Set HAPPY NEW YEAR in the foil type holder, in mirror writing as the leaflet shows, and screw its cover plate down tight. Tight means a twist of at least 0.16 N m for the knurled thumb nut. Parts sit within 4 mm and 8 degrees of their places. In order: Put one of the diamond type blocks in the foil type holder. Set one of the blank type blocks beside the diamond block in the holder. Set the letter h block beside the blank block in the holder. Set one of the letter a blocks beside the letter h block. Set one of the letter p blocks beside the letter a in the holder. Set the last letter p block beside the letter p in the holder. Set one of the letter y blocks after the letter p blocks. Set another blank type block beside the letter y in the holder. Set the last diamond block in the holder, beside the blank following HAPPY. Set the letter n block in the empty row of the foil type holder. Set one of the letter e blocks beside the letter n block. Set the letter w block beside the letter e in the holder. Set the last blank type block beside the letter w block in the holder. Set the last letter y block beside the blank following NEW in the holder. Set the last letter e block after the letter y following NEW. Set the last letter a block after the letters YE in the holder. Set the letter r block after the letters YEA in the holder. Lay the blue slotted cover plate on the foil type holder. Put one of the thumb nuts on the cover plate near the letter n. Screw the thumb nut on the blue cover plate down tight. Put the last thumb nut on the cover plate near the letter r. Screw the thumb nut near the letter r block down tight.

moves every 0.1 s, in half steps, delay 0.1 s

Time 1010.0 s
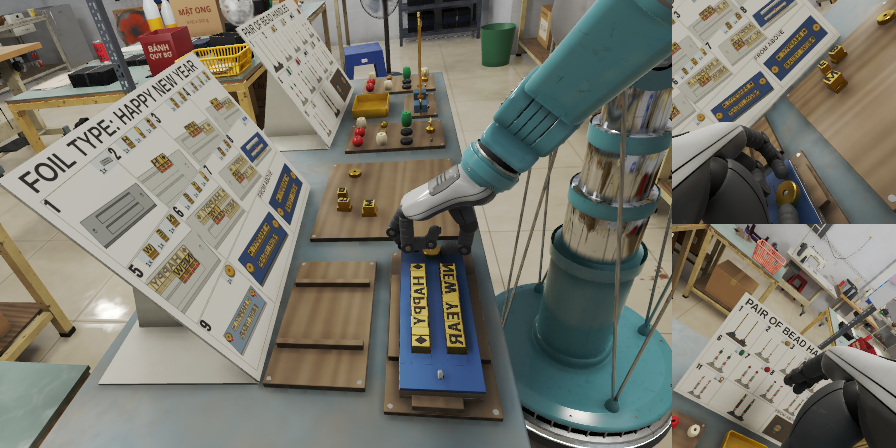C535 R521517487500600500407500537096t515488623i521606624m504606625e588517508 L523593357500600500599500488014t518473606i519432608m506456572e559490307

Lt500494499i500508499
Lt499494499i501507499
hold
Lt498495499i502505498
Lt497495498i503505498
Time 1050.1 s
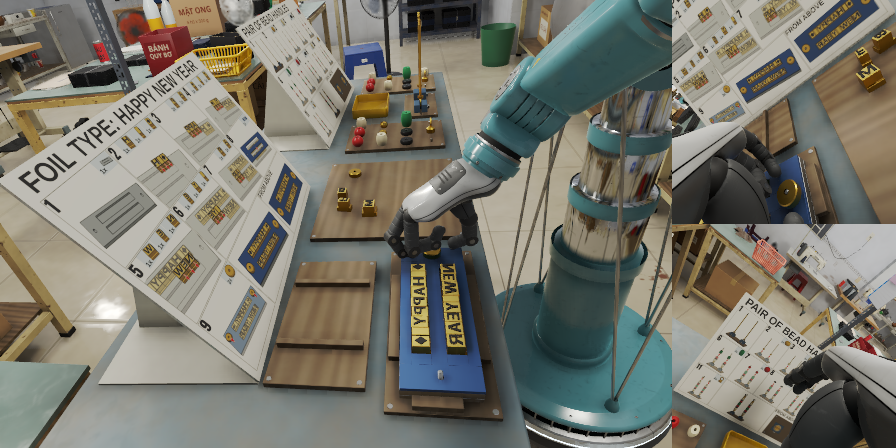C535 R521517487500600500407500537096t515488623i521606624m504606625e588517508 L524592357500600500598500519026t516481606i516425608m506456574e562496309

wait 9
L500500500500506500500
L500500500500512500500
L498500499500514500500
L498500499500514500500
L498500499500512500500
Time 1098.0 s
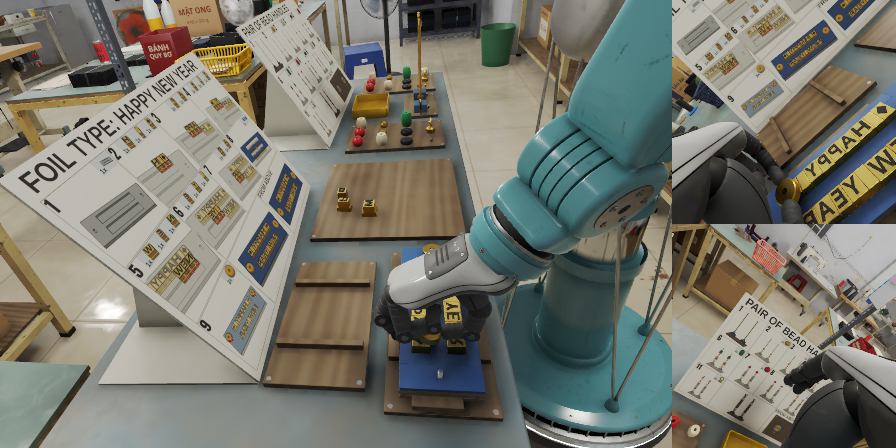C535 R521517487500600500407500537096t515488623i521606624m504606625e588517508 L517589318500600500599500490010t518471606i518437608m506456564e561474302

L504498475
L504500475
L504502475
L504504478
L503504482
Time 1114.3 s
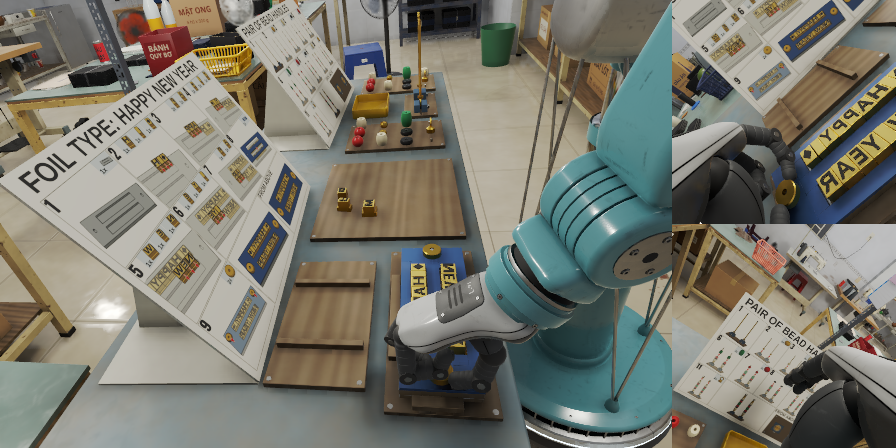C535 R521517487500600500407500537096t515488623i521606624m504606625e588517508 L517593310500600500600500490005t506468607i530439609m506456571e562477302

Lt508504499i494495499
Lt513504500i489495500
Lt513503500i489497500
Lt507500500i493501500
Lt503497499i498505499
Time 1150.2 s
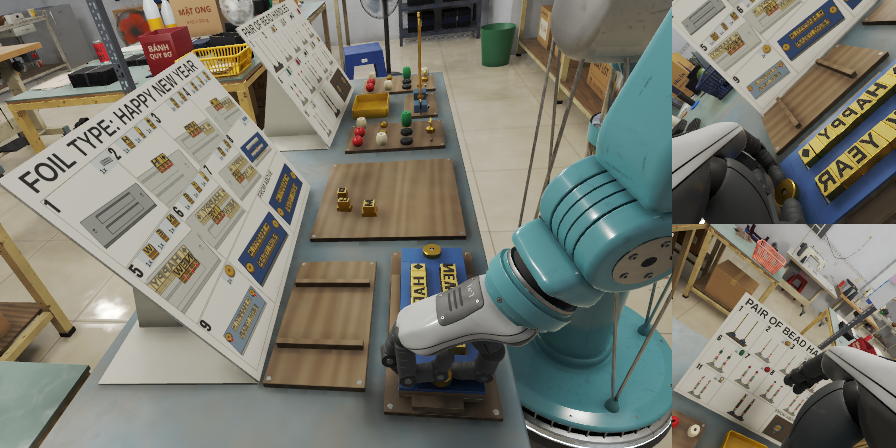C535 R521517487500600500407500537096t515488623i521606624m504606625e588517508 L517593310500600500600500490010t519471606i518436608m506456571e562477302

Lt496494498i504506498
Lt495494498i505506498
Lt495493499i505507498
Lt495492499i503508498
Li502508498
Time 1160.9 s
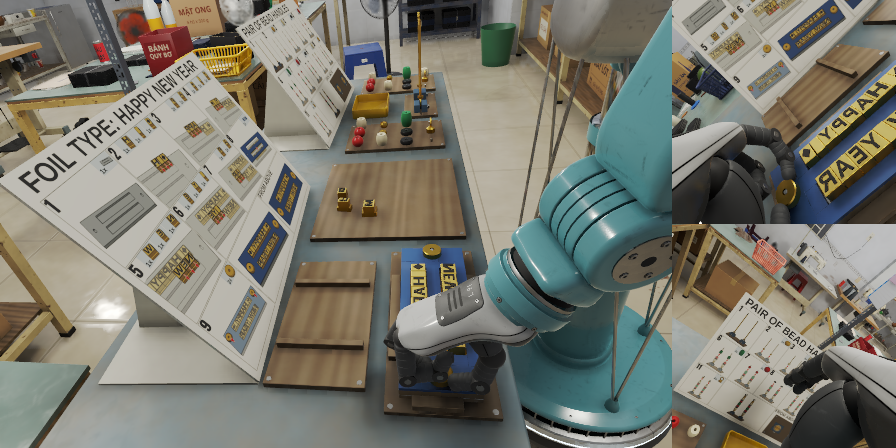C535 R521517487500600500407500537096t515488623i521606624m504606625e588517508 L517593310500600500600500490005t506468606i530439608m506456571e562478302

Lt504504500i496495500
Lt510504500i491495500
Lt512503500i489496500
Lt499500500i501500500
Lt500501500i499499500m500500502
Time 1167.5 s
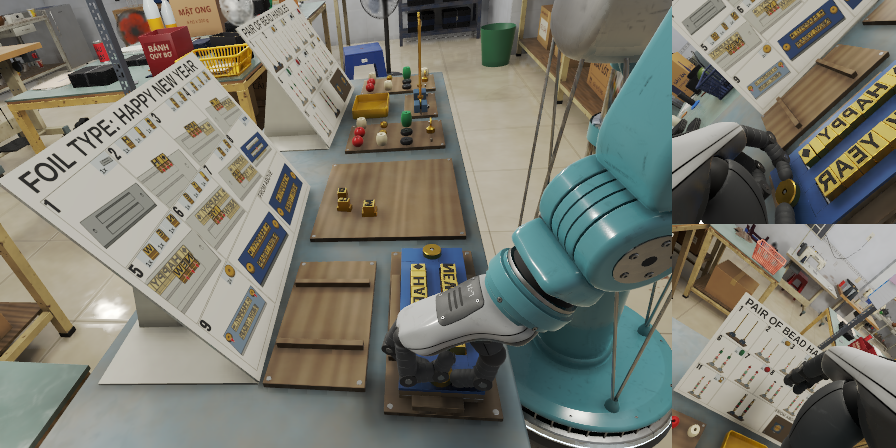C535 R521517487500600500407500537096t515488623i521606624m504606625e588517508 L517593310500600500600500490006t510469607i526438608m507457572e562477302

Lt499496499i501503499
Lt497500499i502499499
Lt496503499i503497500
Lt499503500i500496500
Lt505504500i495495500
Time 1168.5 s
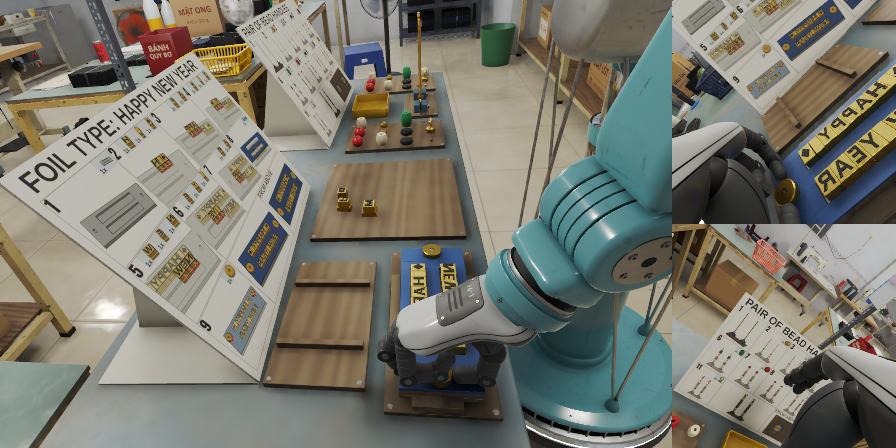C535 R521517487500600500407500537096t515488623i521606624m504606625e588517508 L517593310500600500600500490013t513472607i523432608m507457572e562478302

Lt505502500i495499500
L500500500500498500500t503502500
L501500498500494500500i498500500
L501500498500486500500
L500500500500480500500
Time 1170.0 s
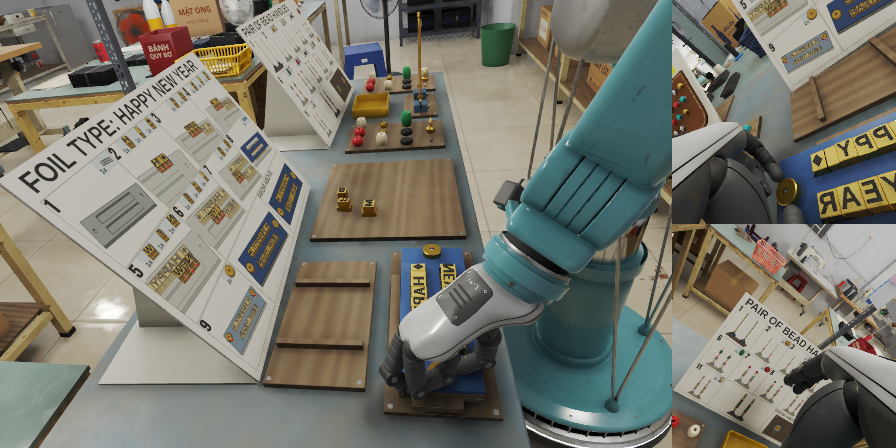C535 R521517487500600500407500537096t515488623i521606624m504606625e588517508 L518593310501600500596499529016t517475606i517432608m507457574e562478302

hold
Lt500499500i500501500
L499500502t500498499i501502499
Lt500493498i501507497m500500498
Lt500496500i500505500m500499500
Lt500497501i500504501m500500501
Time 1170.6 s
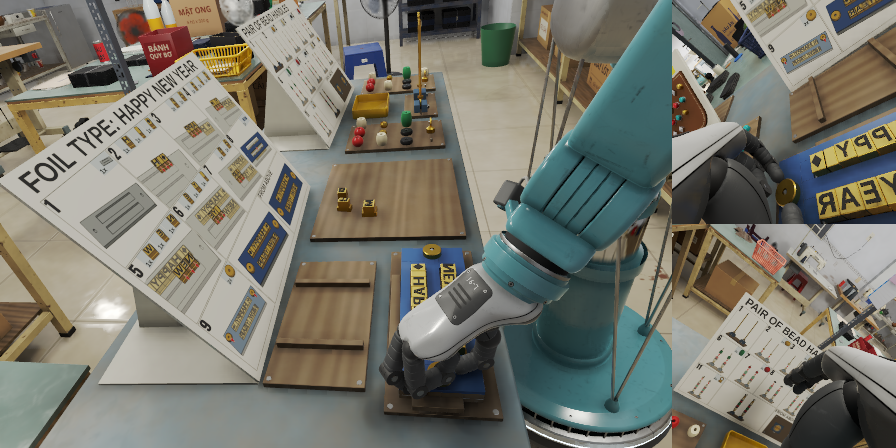C535 R521517487500600500407500537096t515488623i521606624m504606625e588517508 L518593310500600500596500529013t517473606i518434607m507457574e562478302

Lt500499500i500501500m500500501
Lt501493497i502507496m500500497
Lt501487494i502512493m500500497
Lt501487494i502512494m500500497
Lt502485493i503514493m500500497
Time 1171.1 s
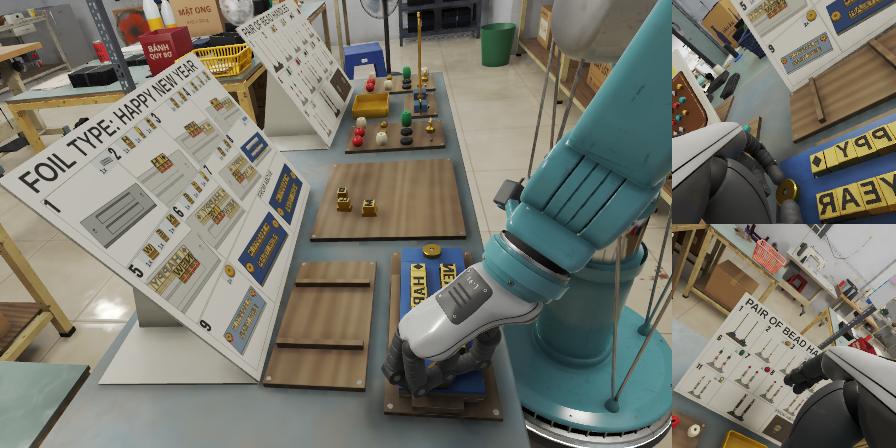C535 R521517487500600500407500537096t515488623i521606624m504606625e588517508 L518593310500600500596500529009t517471606i518437607m507457571e562478302

Lm500500497
Lm500500497
Lt501485493i501515493m500500497
hold
Lm500500497
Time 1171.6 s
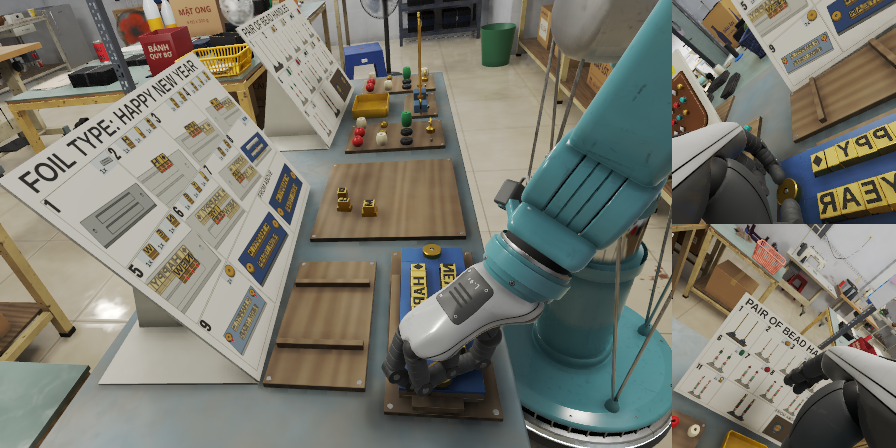C535 R521517487500600500407500537096t515488623i521606624m504606625e588517508 L518593310500600500596500529009t517470606i518437607m507456566e562478302

hold
hold
L498502499500502500500i503515492m500499498
L498502499500506500500
L499502502500508500500
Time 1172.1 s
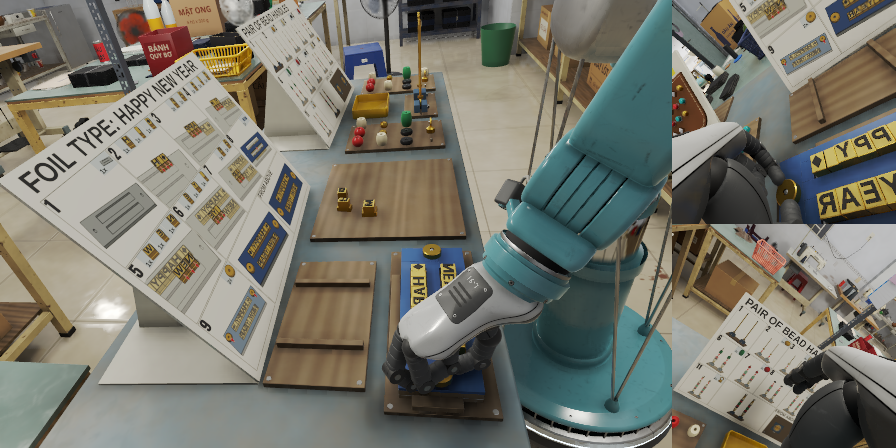C535 R521517487500600500407500537096t515488623i521606624m504606625e588517508 L518593310500600500596500528009t517470606i518437607m507456563e562478302

L499502502500508500500
L499502502500506500500
L499502502500506500500
L499502502500508500500
L499502502500508500500
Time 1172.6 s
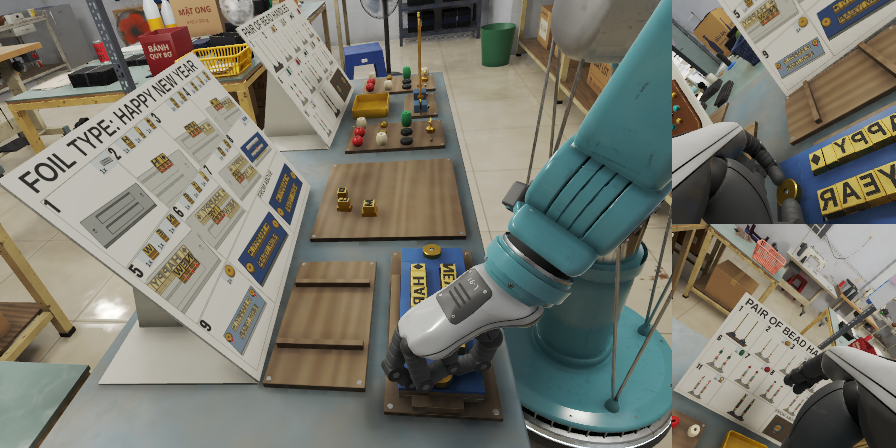C535 R521517487500600500407500537096t515488623i521606624m504606625e588517508 L518593310500600500598500521009t519470606i518437607m507455563e562478302

L499500502500508500500
L499500502500508500500
L499500502500508500500
L500500500500508500500
L498500499500508500500
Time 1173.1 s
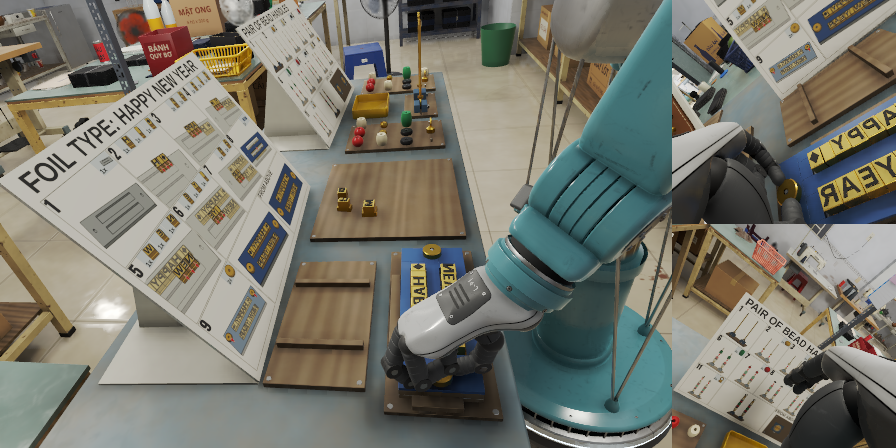C535 R521517487500600500407500537096t515488623i521606624m504606625e588517508 L518593310500600500599500514009t519470607i518437608m507455563e562477302

L499500502500508500500
L499500502500508500500
L499500502500508500500
L500500500500508500500
L500502500500508500500
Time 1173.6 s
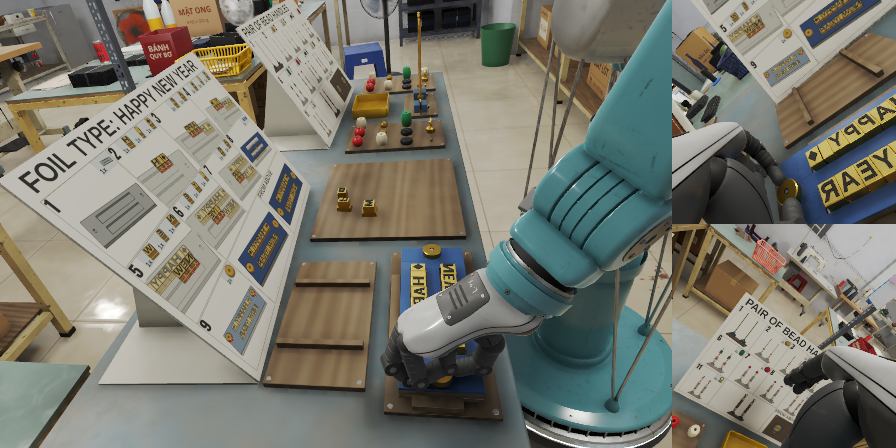C535 R521517487500600500407500537096t515488623i521606624m504606625e588517508 L518593310500600500600500508009t519470607i518437608m507455563e562477302

L499502502500508500500
L499502502500506500500
L500502500500506500500
L500500500500508500500
L500500500500508500500t498485493
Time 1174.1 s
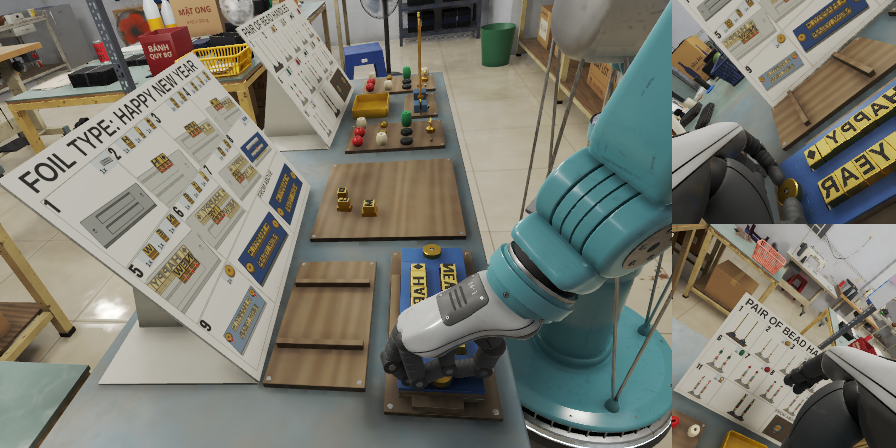C535 R521517487500600500407500537096t515488623i521606624m504606625e588517508 L517593310500600500600500502009t520470607i518437608m507455563e562477302

L499502502500508500500
L500502500500508500500
L500502500500508500500
L500502500500508500500
L500500500500508500500
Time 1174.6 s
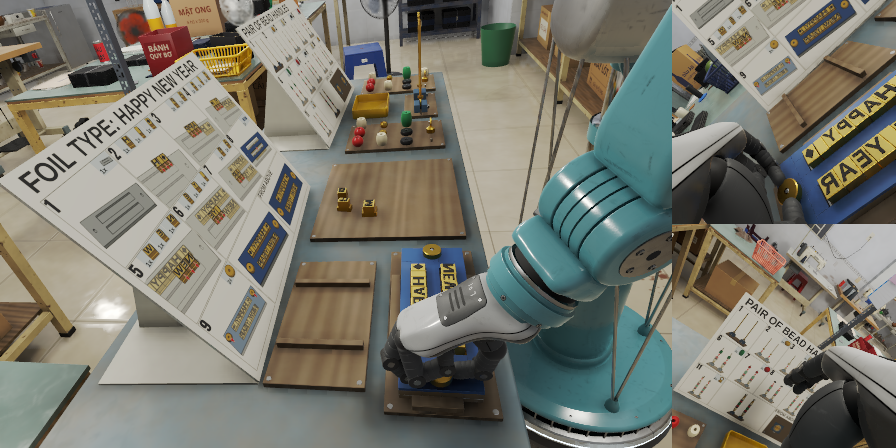C535 R521517487500600500407500537096t515488623i521606624m504606625e588517508 L517593310500600500600500495009t519470607i518437608m507455563e562477302

L500500500500508500500
L502500501500508500500
hold
hold
hold
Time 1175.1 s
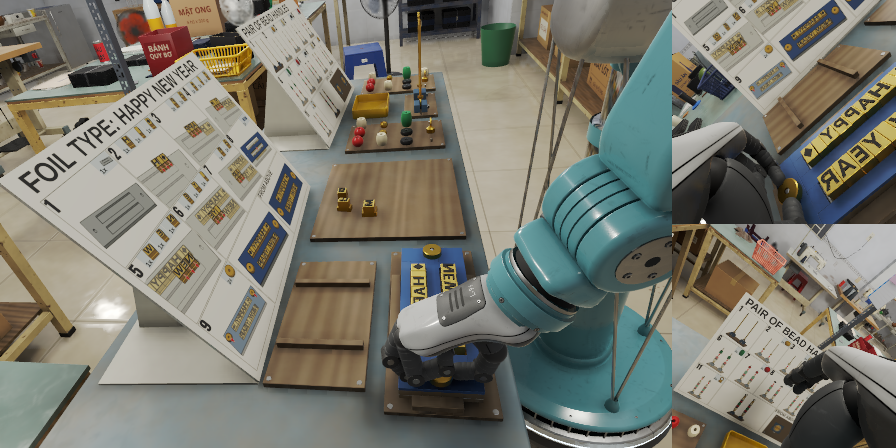C535 R521517487500600500407500537096t515488623i521606624m504606625e588517508 L517593310500600500600500490009t519470607i518437608m507455563e562477302

Lt499493497i502508496
Lt500501500i500501500
Li500499500
Lt500502500i500498500
L500502500t500503501i500498500
Lt500503500i500497500
Lt500503500i500497500
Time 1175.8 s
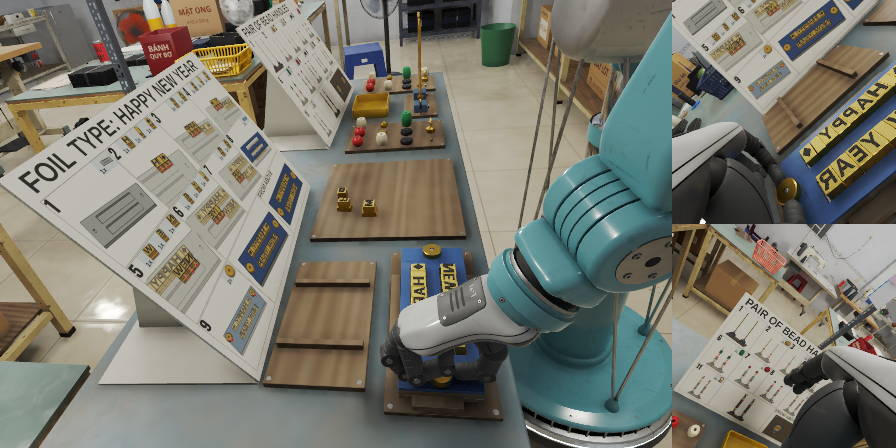C535 R521517487500600500407500537096t515488623i521606624m504606625e588517508 L518593310500600500600500490014t519473607i517434608m507455563e562477302

hold
Lt499501500m500501505
Lt498500500m500502507
Lm500501509
L499500502
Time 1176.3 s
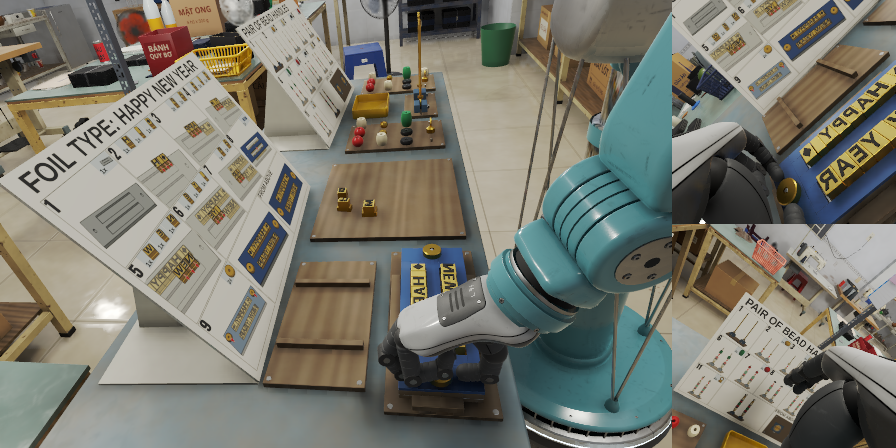C535 R521517487500600500407500537096t515488623i521606624m504606625e588517508 L517593310500600500600500490016t518475607i518431608m507457570e562477302

L499500502500498500500m500499504
L500500500500494500500
L500500500500488500500
L499500502500482500500
L500500503500474500500
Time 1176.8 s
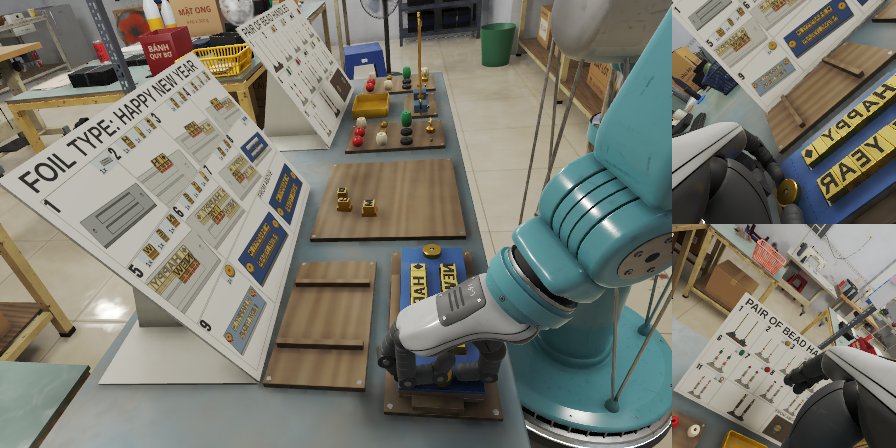C535 R521517487500600500407500537096t515488623i521606624m504606625e588517508 L517593310500600500600500496016t517475607i518431608m507456574e562477302

L500500500500468500500m500500501
L502500501498466499500
L503500500498470499500
L503500500500478500500
L501500498500486500500
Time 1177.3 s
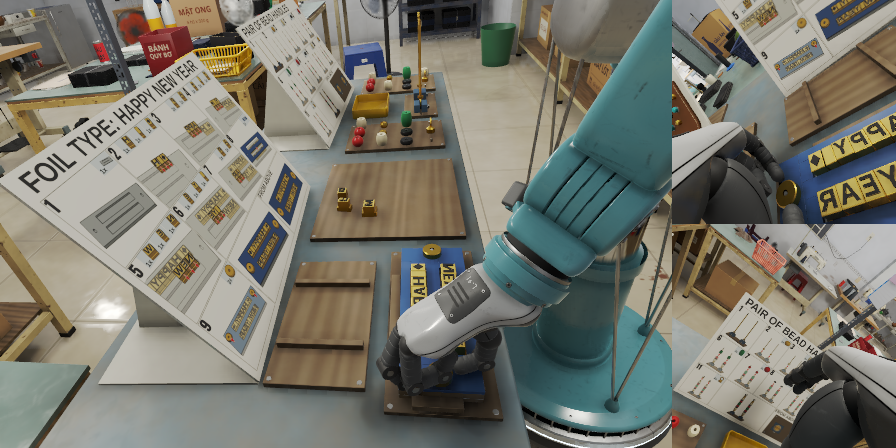C535 R521517487500600500407500537096t515488623i521606624m504606625e588517508 L518593310500600500597500523016t517475607i518431608m507456574e562478302

L498500499500492500500
L500500500500496500500
L500500500
hold
Lt500495500i500505500
hold
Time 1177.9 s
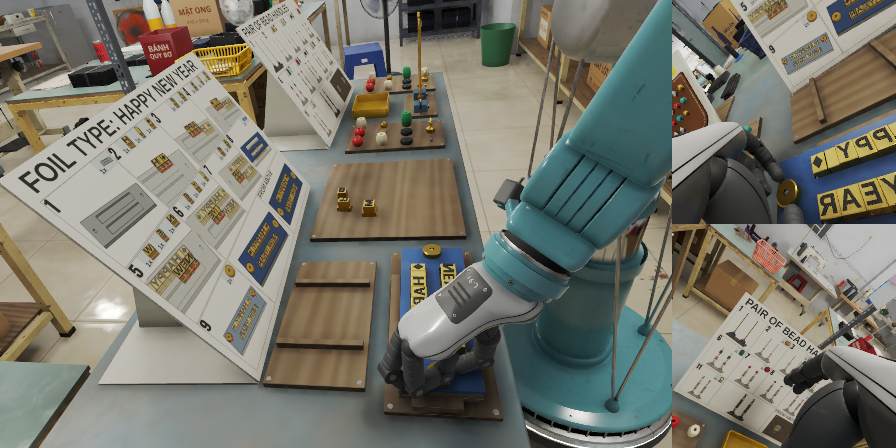C535 R521517487500600500407500537096t515488623i521606624m504606625e588517508 L518593310500600500596500529016t517475607i518431608m507456574e562478302

Li500505500
Lt500502500i501506500
Lt500499498i501504498m500500499
Lt501492496i502509495m500500497
Lt502484493i503514491
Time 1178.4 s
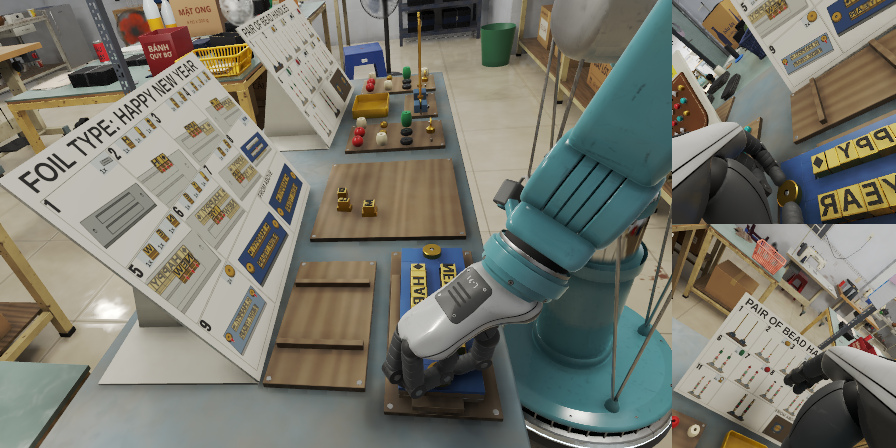C535 R521517487500600500407500537096t515488623i521606624m504606625e588517508 L517593310500600500596500529011t517472606i518438608m507456574e562478302

Lt502483492i503515491m500500497
Lt502482492i503517491m500500497
Li502518490m500500497
Lm500500497
Lt502482491m500500497
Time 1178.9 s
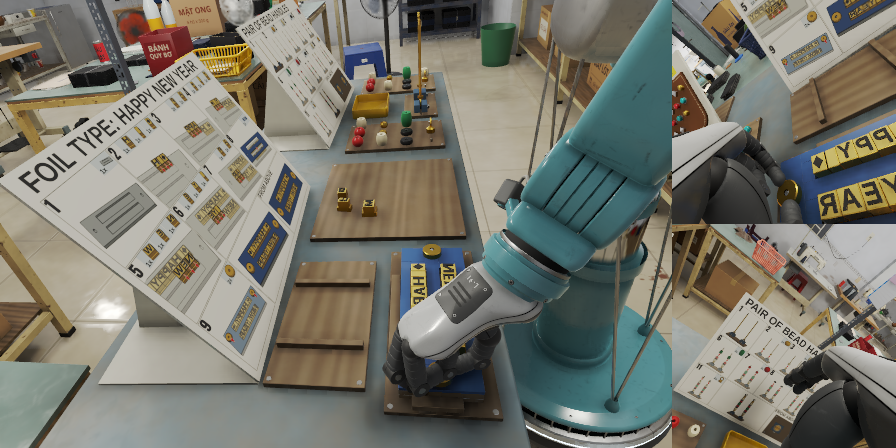C535 R521517487500600500407500537096t515488623i521606624m504606625e588517508 L518593310500600500596500529009t517471607i518437608m507456569e562478302

hold
Lm500500497
hold
hold
L500502500500502500500m500499498
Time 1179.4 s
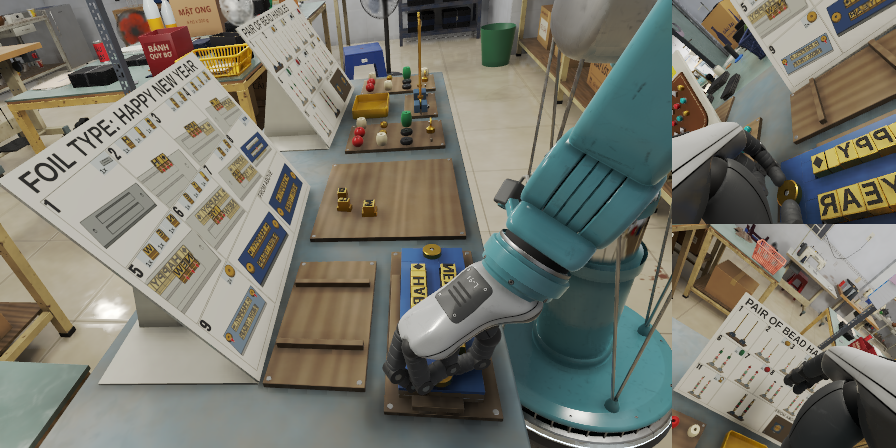C535 R521517487500600500407500537096t515488623i521606624m504606625e588517508 L518593310500600500596500529009t517471607i518437608m507456565e562478302

L500502500500506500500
L500502500500508500500
L499502502500508500500
L499502502500506500500
L499504502500506500500
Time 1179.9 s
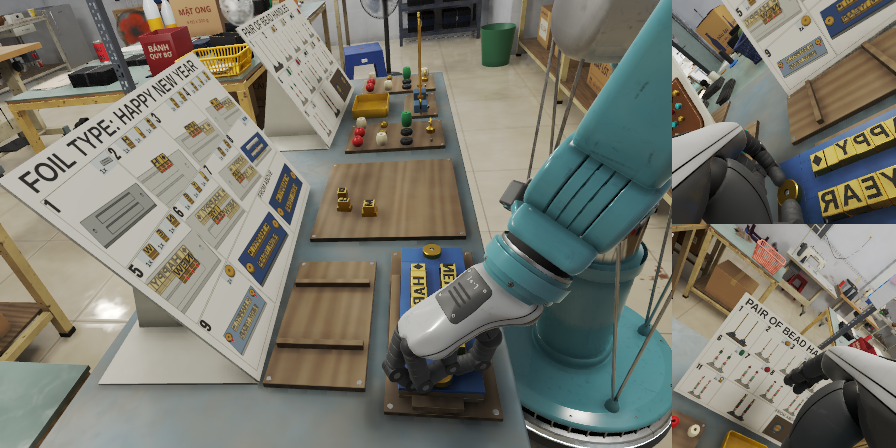C535 R521517487500600500407500537096t515488623i521606624m504606625e588517508 L518593310500600500597500524010t518471607i518437608m507455563e562478302

L499504502500508500500
L499502502500508500500
L499502502500508500500
L499502502500508500500
L499502502500506500500
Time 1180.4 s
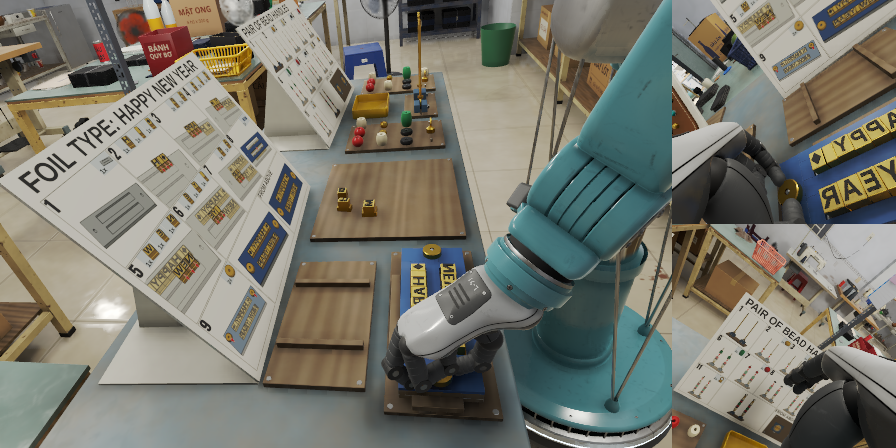C535 R521517487500600500407500537096t515488623i521606624m504606625e588517508 L518593310500600500599500517010t519471607i518437608m507455563e562477302

L499502502500504500500
L499502502500504500500
L499502502500504500500
L499502502500504500500
hold
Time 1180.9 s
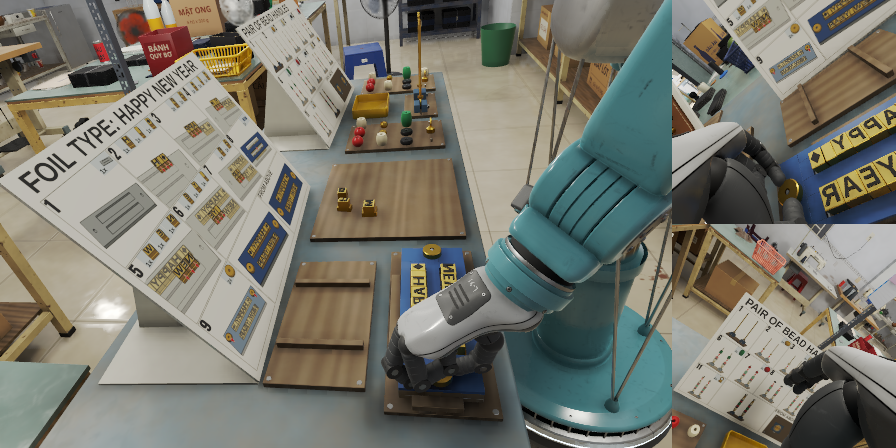C535 R521517487500600500407500537096t515488623i521606624m504606625e588517508 L518593310500600500599500515010t520471607i518437608m507455563e562477302

L499502502500504500500
hold
L499502502500504500500
hold
L499500502500504500500
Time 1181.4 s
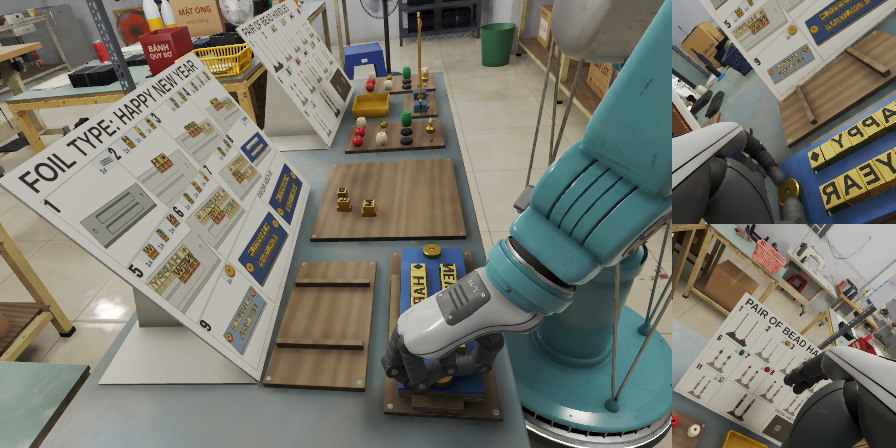C535 R521517487500600500407500537096t515488623i521606624m504606625e588517508 L518593310500600500599500513010t520471607i518437608m507455563e562477302

L499500502500504500500
L499502502500506500500
L500502503500508500500
L500502503500508500500t498482491i504518489
L499502502500508500500
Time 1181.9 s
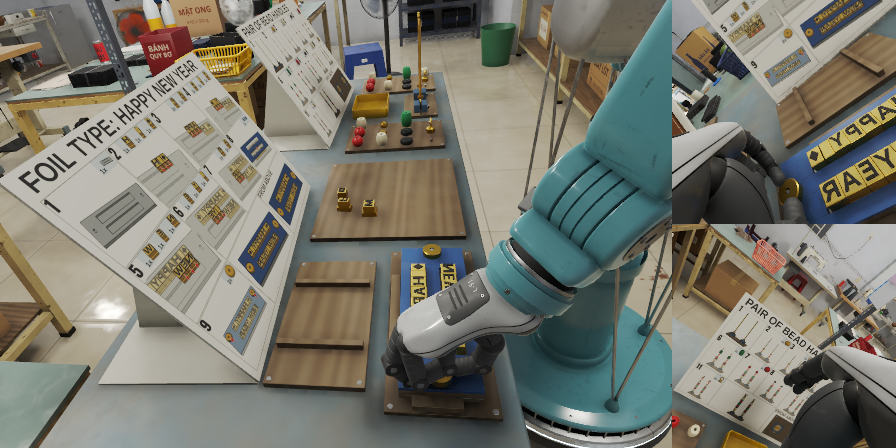C535 R521517487500600500407500537096t515488623i521606624m504606625e588517508 L517593310500600500600500508009t520471607i518437609m507455563e562477302

L499502502500508500500
L499502502500508500500
L499502502500506500500
L499502502500504500500
L499502502500504500500
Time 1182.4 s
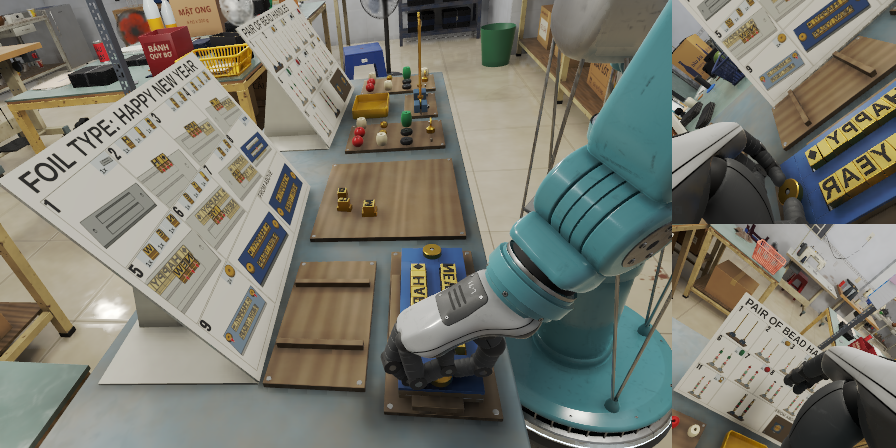C535 R521517487500600500407500537096t515488623i521606624m504606625e588517508 L517593310500600500600500503009t520471607i518437609m507455563e562477302

L499502502500504500500
hold
L499502502500504500500
hold
L499502502500504500500t497483491i504518488
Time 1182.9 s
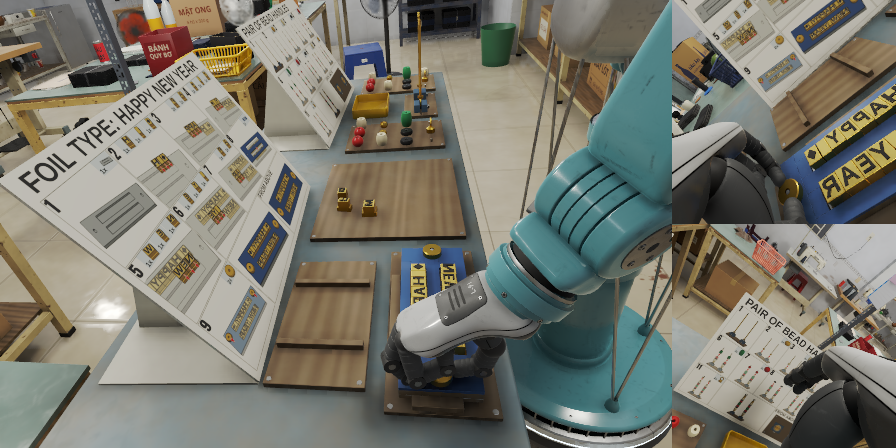C535 R521517487500600500407500537096t515488623i521606624m504606625e588517508 L517593310500600500600500501009t520471607i518437609m507455563e562477302

L498502503500504500500
L499502504500504500500
hold
L499502502500504500500
hold
